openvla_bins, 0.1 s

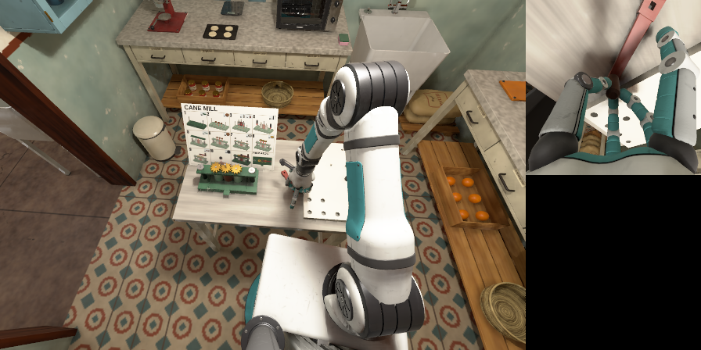R 157 58 992, 0 50 87, 100 4 -3, 16, tips 0 -18 146, 89 -29 145, 9 12 146, -8 12 146, -89 -29 145. Base. Camera 926, 0 -50 -87

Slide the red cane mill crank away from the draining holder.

128 129 127 128 125 124 2 128 128 128 128 128 128 128 128 128 128 128 128 128 128 128 128 128 128
